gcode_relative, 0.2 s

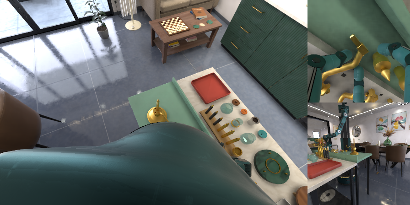R 229 -321 799, -12 -9 -99, -56 -81 14, 42, tips 0 -21 153, 38 22 152, -19 11 153. Base. Camera 91 18 1700, 44 13 -89, 28 -96 0

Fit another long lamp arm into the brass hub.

G91 G1 X1.3 Y0.1 Z-3.1 A-1.2 B2.4 C0.0 S41.8
